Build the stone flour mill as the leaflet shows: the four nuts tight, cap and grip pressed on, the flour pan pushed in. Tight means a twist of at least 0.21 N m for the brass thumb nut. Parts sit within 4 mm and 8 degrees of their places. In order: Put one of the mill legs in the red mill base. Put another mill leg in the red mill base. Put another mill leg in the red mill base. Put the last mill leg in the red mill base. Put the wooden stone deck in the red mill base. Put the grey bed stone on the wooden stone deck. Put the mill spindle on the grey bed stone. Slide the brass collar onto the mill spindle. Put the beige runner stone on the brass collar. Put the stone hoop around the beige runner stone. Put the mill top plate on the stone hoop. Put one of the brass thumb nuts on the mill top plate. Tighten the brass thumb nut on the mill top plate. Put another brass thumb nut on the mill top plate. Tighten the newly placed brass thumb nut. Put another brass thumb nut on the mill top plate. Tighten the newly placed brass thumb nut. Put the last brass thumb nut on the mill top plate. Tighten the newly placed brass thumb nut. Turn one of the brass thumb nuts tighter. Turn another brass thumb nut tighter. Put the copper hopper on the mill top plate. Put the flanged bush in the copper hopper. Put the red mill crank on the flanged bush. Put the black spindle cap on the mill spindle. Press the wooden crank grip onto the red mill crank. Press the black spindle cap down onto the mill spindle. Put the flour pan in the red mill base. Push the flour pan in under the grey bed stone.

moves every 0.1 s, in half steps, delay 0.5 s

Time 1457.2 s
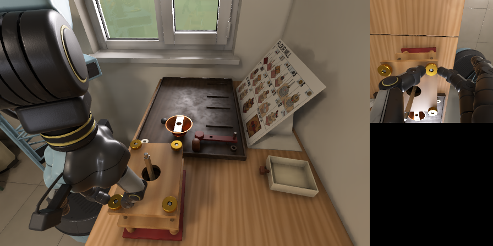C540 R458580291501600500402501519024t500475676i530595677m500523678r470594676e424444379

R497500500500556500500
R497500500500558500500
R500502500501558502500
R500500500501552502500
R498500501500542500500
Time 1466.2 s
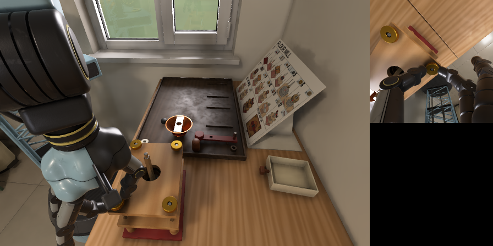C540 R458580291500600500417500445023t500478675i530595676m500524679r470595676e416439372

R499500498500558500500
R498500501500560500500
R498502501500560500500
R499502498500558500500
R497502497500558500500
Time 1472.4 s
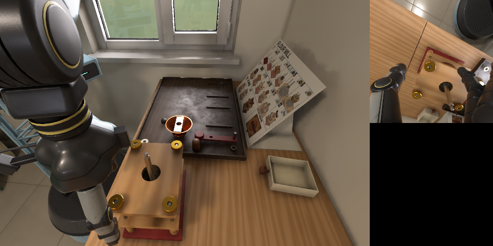C540 R457575291499600501471499596134t500422681i530624657m500579681r470624657e437454392

R500492500500492500500t500508500m500492500
R500492500500484500500t500510500m500490500
R500498500500476500500t500510500m500490500
R502500499500470500500t500509500m500489500
R502498499500466500500t500507499m500489499
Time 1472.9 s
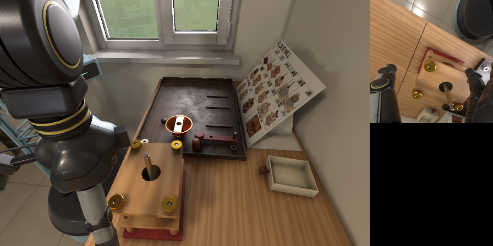C540 R457575291499600501471499596152t500409676i530624657m500589678r470624657e437454392

R500496500500466500500t500506499m500489499
R498498501500464500500t500506500m500489500
R499500498500464500500t500507500m500490500
R499500498500464500500t500508500m500489501
R499500498500466500500t500509499m500488500
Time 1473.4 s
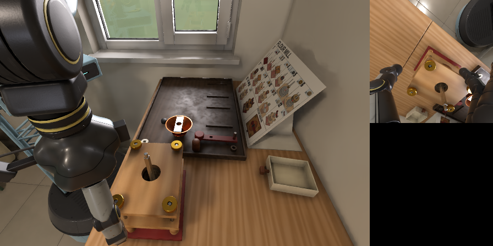C540 R457574291499600501453499588127t500423677i530624657m500573678r470624657e435452391

R500500500500466500500t500509500m500488500
R500500500500464500500t500509500m500488496
R500500500500464500500t500509500m500489490
R497500500500466500500t500509500m500489486
R497500500500466500500t500509500m500490486
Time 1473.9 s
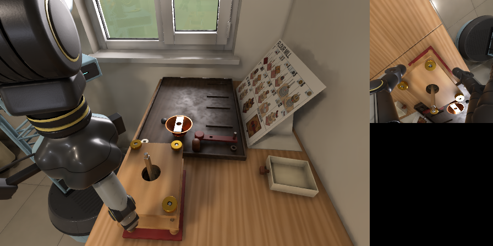C540 R457573291499600500427499569102t500432676i530624657m500557678r470624657e431449389

R500500500500464500500t500509499m500490491
R500500497500464500500t500510494m500496495
R502502499500466500500t500511489m500497499
R500504500500466500500t500512485m500498500
R498506501502464499500t500511486
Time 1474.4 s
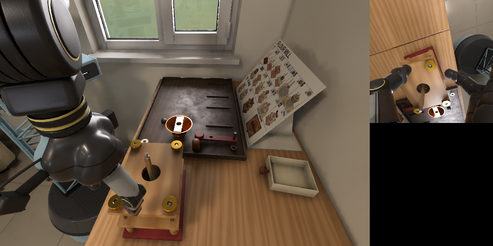C540 R457574291499600500409499542071t500444676i530624657m500538667r470624657e428446386

R499506498502464499500t500509493m500499500
R500506500500464500500t500499504i500498502m500496499r500498502
R500508500499466498500t500495504i500501500m500500499r500501500
R501512502499466498500t500498499m500501500e495498491
R500514497500466500500t500503496
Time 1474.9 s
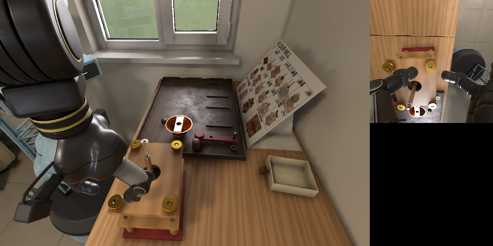C540 R457574291499600500401499511046t500461664i530624657m500530660r470624657e425443383

R502514499500468500500t500505496
R499514498500472500500i500501499
R498510501500480500500r500501499
R500508500500488500500t500502500i500502498
hold
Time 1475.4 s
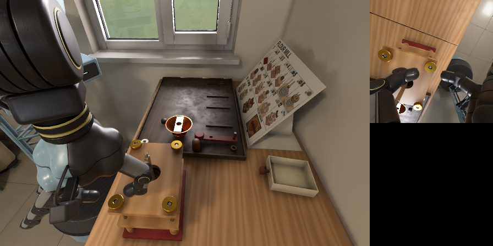C540 R458577290499600499402499479043t500463661i530624657m500529660r470625657e422442380

hold
R500500500r500502498
hold
hold
R501502502
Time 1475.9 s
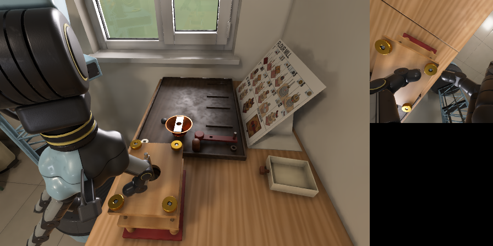C540 R458580290499600499408499461039t500467658i530623659m500530660r470623658e421442377

R504504502502500499500
R503506503
R500508500
R498510501
R498510501
R500508500
R499508498
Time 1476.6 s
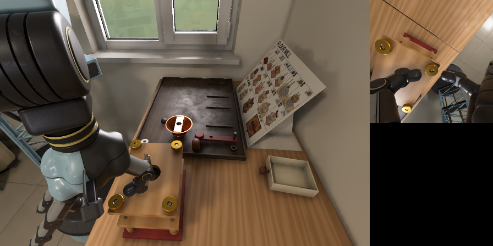C540 R458580291500600500408500461039t500468658i530623659m500530660r470623659e421442376

R499508498
R497510500
R498508501
R500508500
R502508499
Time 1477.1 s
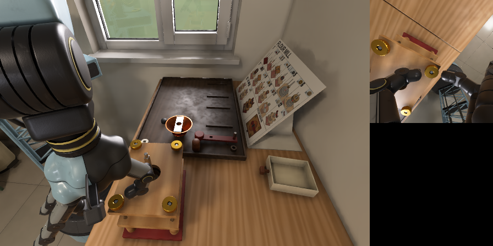C540 R458583291500600500408500461039t500468658i530623659m500530660r470623659e422443376

R502508499
hold
hold
hold
Rt500503500i500502498m500497500r500502498
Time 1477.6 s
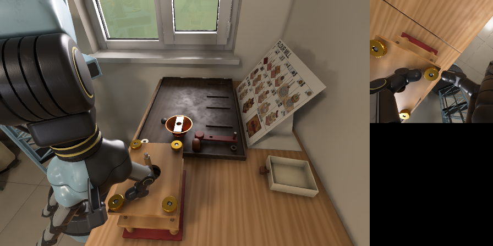C540 R458585291500600500408500461039t500468658i530623659m500530660r470623659e423444375

Rt500505500m500495500
hold
Rm500495500
Rt500503500m500495500
R500502500m500499500
Rt500503500
Rt500503500
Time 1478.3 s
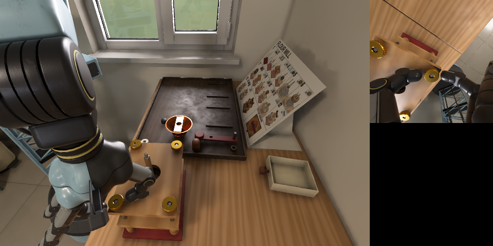C540 R458585291500600500408500461035t500470658i530622659m500528660r470622659e423444374

Rt500503500m500500499
Rt500503500
hold
hold
Rt500503500
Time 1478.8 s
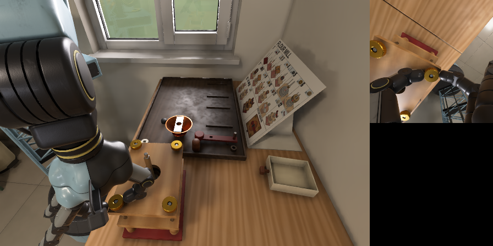C540 R458586291500600500408500461029t500474657i530622660m500526661r470622660e423444374

hold
hold
hold
hold
hold
hold
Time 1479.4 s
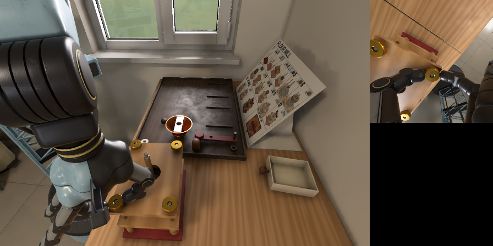C540 R458586291500600500408500461027t500476658i530622660m500527660r470622660e423444375

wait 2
Rt500499500
Rt500504498i500501499m500490496r500501499
Rt500510494i500498502m500479490r500498502
Rt500516491i500494505m500472485r500494505
Ri500492506m500477487r500492506
Rt500516493i500491506m500479490r500491506
Ri500494504r500494504
Ri500498501m500479490r500498501
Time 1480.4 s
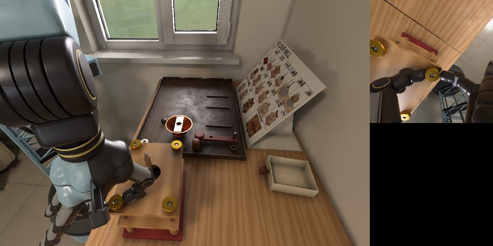C540 R458586291500600500408500461027t500476657i530622660m500526660r470622660e423444375

Rt500515492m500478489
Rt500516492i500503498m500477488r500503498
hold
hold
R499502498500506500500
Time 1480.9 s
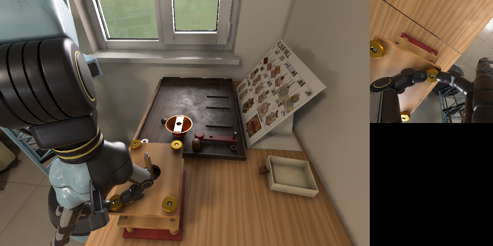C540 R458586291500600500408500461016t500480656i530607671m500519657r470607671e423444374

R499502498500512500500
R499502498500514500500t500517491m500476488
R499502498502516499500
R499502498502516499500
R499502498500516500500
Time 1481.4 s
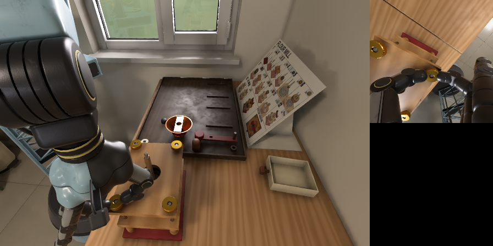C540 R458586291500600500408500461015t500480657i530604673m500519657r470604673e423444375

R499502498500514500500m500476487
R499502498500514500500
R499502498500516500500
R499502498500516500500
R499502498500516500500
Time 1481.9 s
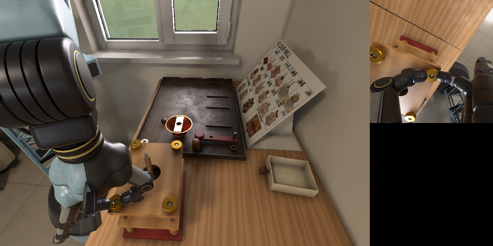C540 R458586291500600501404500472016t500480657i530604673m500519657r470604673e424445375

R497502497500514500500
R499502498502514499500
R499502498502514499500
R499502498500516500500
R499502498500516500500
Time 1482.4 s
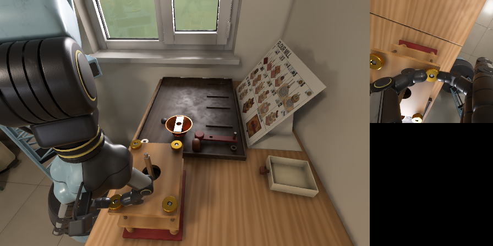C540 R458585291500600500401500485017t500480657i530604673m500520657r470604673e426446377

R499502498500516500500
R499502498500514500500
R499502498500514500500
R499502498502516499500
R499502498502516499500
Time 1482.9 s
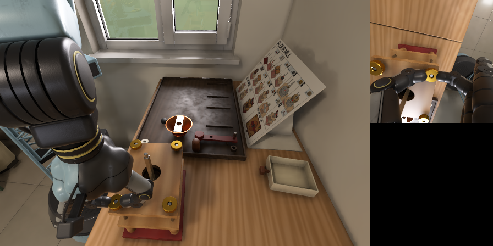C540 R458585291500600500400500498016t500480657i530604673m500519657r470604673e427447378

R499502498500516500500
R500502500499514498500
R498502501499514498500
R497502500500516500500
R497502500500516500500
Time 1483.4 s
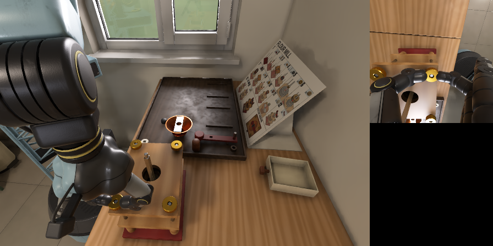C540 R458585291500600500401500511017t500480657i530605673m500520657r470605673e428448379

R499502498500514500500
R499502498502514499500
R499504498502516499500
R497504500500516500500
R498504501500516500500
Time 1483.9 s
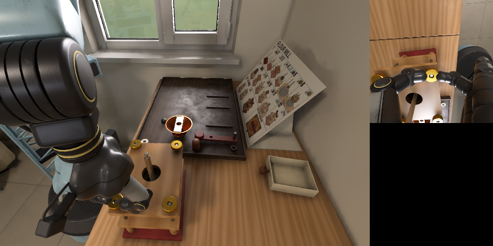C540 R458585291500600500403500524016t500480657i530605672m500519657r470605672e430448380

R498502501500514500500
hold
R497502500
hold
hold
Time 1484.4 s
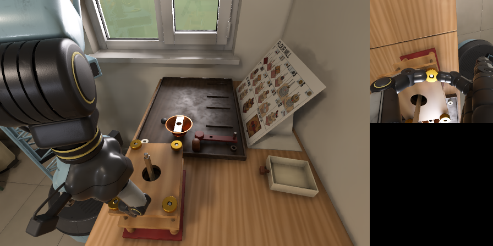C540 R458586290500600500407500536017t500479657i530605672m500520657r470605672e431450381

R499500498500500500500m500477488
hold
hold
hold
hold
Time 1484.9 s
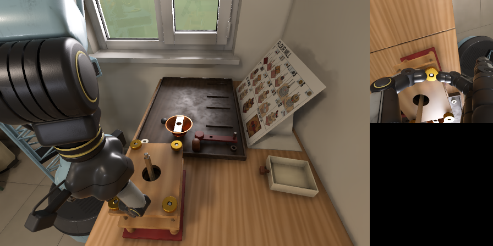C540 R458586291500600500409500542015t500480657i530605672m500518657r470605672e432450382

Rt500516491m500478488
hold
Rt500513494i500503498m500482491r500503498
Rt500505498i500501499m500492497r500501499
Rt500499500i500501500m500500501r500501500
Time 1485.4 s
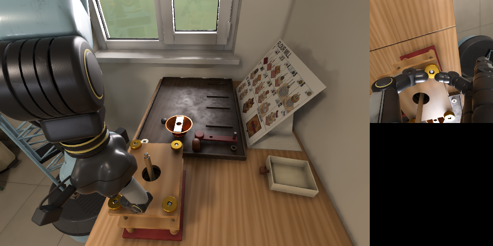C540 R459586293499600500409499542010t500482656i530605672m500516657r470605672e432450383

Ri500501500m500500499r500501500
Rt500499499m500500499
Rm500500499
Rt500498500i500501499m500501500r500501499
Rt500494501i500506496m500505500r500506496
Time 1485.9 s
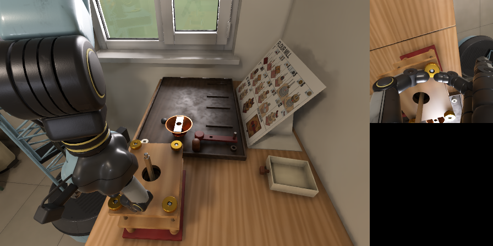C540 R459586293499600500409499542007t500484657i530603673m500514657r470603673e432450384

Rt500490502i500508495m500509501r500508495
Rt500488500i500515489m500512502r500515489
R500502497t500492501i500510492m500507502r500511492
Ri500508494r500508494
R501500502i500510492r500509492
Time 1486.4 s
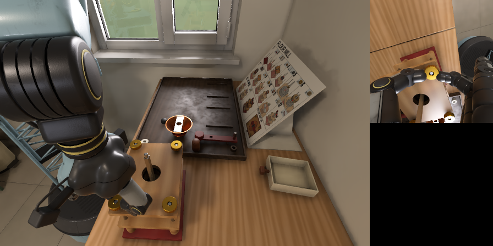C540 R458585291499600499409499542018t500478657i530603673m500520658r470603673e432450383

Rt500500501
hold
Rt500501500i500502498r500503497
R499500498r500503497
Rr500503497
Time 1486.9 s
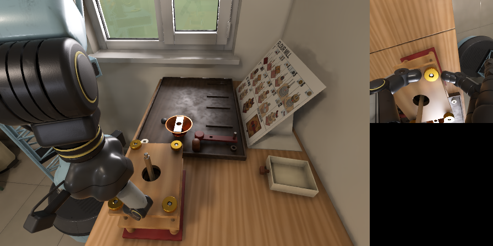C540 R458585291500600500409500542039t500468657i530618663m500530660r470618663e432450382

Ri500503498r500506494
hold
Ri500502498
hold
hold
R499502498
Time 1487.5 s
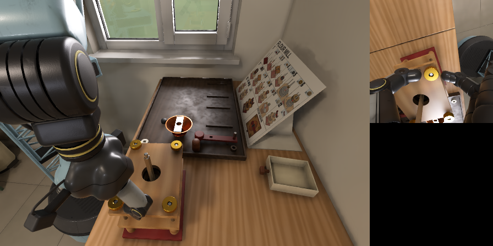C540 R458585291500600500409500542039t500468658i530622659m500530660r470618663e432450382

R499504496
R498504494500502497500
R498504494
R496504498
R497506500
R498506501
hold
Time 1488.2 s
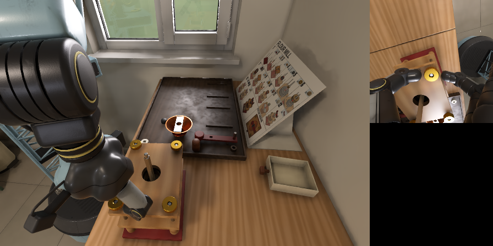C540 R458586291500600500409500542038t500468657i530625657m500530660r470619662e432450382

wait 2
Rt500502501m500498500
Rt500504501m500495500
R500504503
Rt500503501m500495500
Rt500502501m500496500
Rt500502501m500496500
Rt500502501m500495500
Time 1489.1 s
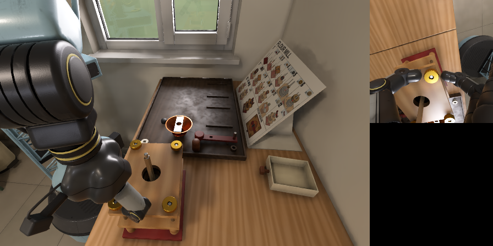C540 R458586290501600500410501543038t500469657i530625657m500530660r470619662e431450381

Rt500503501m500501500
hold
Rt500503501
Rt500503501m500499500
R497504503m500499500
hold
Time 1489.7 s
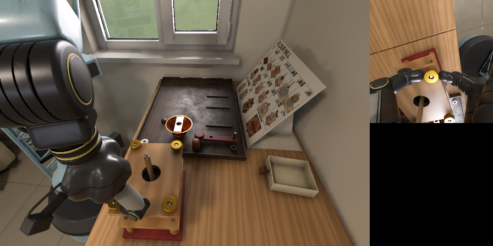C540 R458586290501600500410501543027t500474657i530625657m500524660r470619662e431450381

Rt500502501
hold
Rt500502501
hold
Rt500502501
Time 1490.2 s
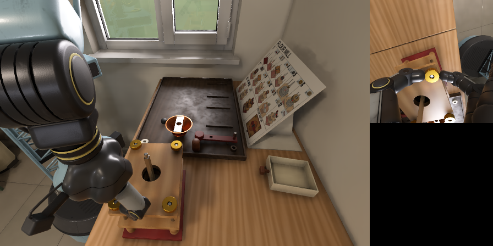C540 R458586290501600500410501543027t500476657i530625657m500526660r470619662e431450381

hold
hold
Rt500502501
hold
hold
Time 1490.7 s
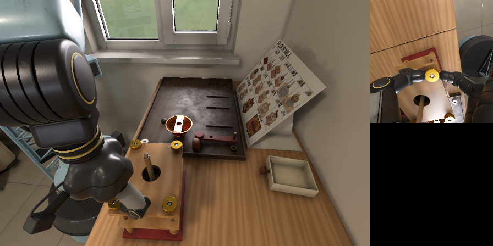C540 R458586291501600500409501542026t500477657i530625657m500526661r470619662e431450382

hold
hold
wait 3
Rt500498501
Rt500503498i500497503m500489495r500504496
Rt500510495i500493506m500479489r500501499
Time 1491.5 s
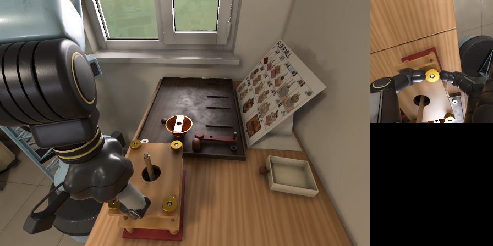C540 R458586291501600500409501542026t500477657i530625657m500526661r470619662e431450382

Rt500516492i500493506m500472484r500497502
Ri500492506m500476487r500495504
Rt500515494i500492506m500479490r500495504
Ri500492506r500497502
Rt500516493i500492505r500498501
Ri500492505m500478490r500498501
Rt500516492i500492505m500478490r500497502
